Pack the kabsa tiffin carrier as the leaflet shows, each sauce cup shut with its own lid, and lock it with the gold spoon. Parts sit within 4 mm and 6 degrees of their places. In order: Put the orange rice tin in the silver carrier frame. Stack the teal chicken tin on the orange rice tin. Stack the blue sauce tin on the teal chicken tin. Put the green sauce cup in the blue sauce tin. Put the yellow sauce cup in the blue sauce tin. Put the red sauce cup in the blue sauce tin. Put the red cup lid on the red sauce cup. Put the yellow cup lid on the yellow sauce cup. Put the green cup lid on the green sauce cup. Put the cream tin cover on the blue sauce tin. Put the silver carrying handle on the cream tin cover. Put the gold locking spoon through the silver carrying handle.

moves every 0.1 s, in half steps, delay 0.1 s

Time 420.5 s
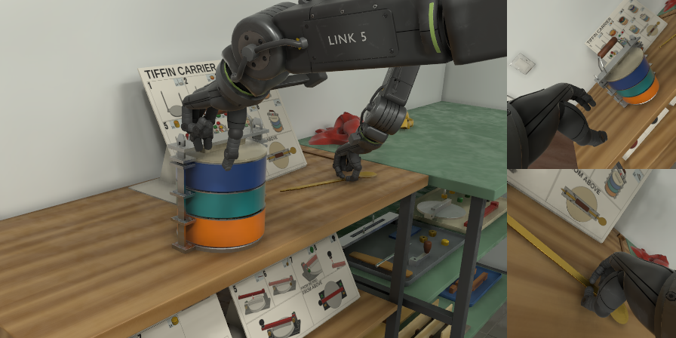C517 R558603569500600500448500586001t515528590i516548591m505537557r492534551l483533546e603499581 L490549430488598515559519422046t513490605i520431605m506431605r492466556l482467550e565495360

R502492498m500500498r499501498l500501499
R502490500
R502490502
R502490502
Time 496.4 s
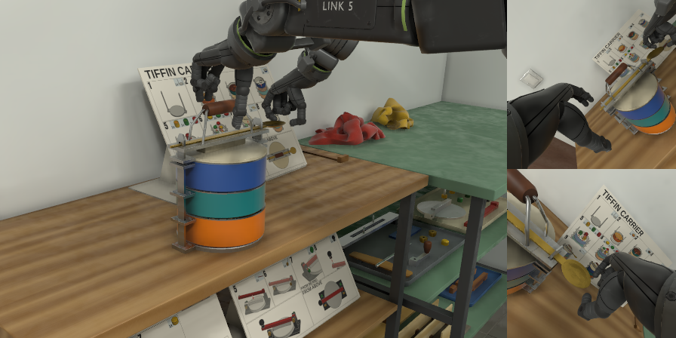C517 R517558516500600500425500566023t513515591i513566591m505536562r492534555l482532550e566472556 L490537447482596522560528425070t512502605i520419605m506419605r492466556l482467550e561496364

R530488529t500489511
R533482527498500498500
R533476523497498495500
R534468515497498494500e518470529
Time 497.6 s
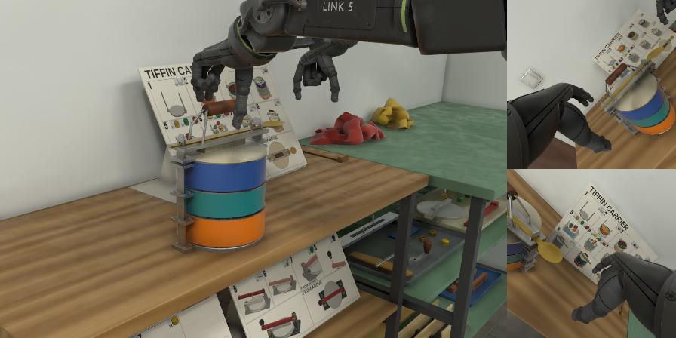C517 R533544523508600495422509562048t513498604i512581604m505536562r492534555l482532550e577461571 L490537447482596522560528425070t512502605i520419605m506419605r492466556l482467550e561497364

R536464505495496493500
R532466504495496493500
R527472506497496494500
R520480503
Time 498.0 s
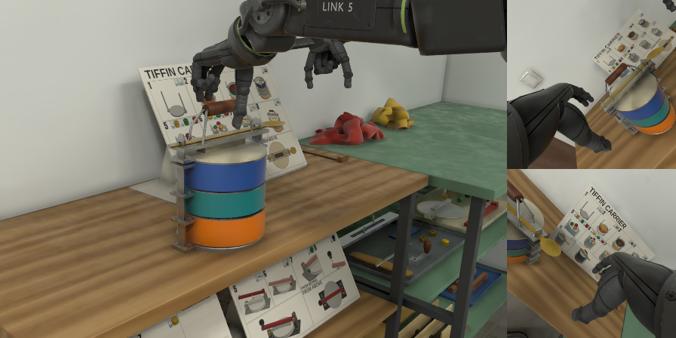C517 R538538524511599491421514559048t513498604i512581604m505536562r492534555l482532550e582457575 L490537447483596522560528425070t512502605i520419605m506419605r492466556l482467550e561497364

R514486502
R508492501498500498500
hold
hold
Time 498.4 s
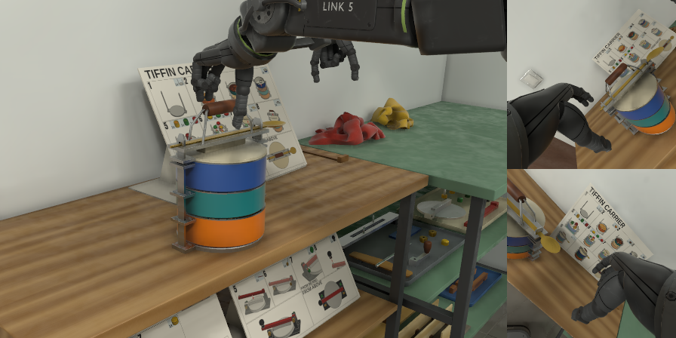C517 R541535524513599491420516558048t513498604i512581604m505536562r492534555l482532550e584455577 L490537447482596522560528425070t512502605i520419605m506419605r492466556l482467550e561497364

hold
hold
hold
hold
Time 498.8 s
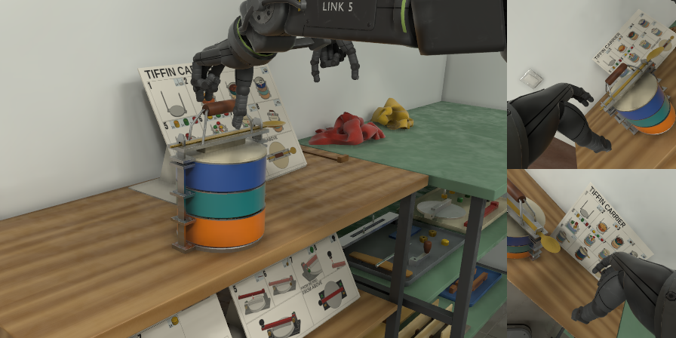C517 R541535524514598490421517558048t513498604i512581604m505536562r492534555l482532550e585455577 L490537447482596522560528425070t512502605i520419605m506419605r492466556l482467550e561497364

hold
hold
hold
hold
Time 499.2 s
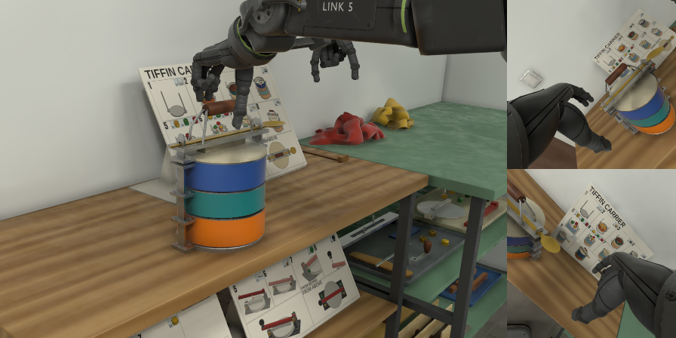C517 R541535524514598490421517558048t513498604i512581604m505536562r492534555l482532550e585455577 L490537447482596522560528425070t512502605i520419605m506419605r492466556l482467550e561497364

done
